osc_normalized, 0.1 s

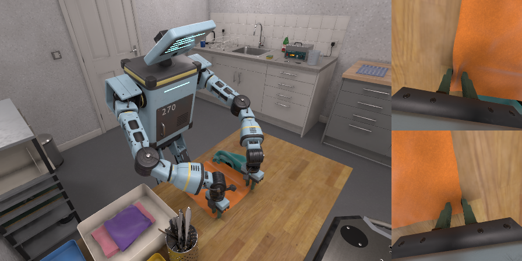R 524 -160 764, -1 0 -100, 99 -11 -1, 25. L 546 95 763, -1 0 -100, -100 7 1, 23. Base. Camera 930 -661 1651, -61 58 -54, 71 70 -4

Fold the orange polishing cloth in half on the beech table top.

[-0.010, 0.006, -0.005, 0.000, 0.000, 0.000, 0.72, -0.008, 0.003, 0.000, 0.000, 0.000, 0.000, 0.71, 0.000, 0.000, 0.000]
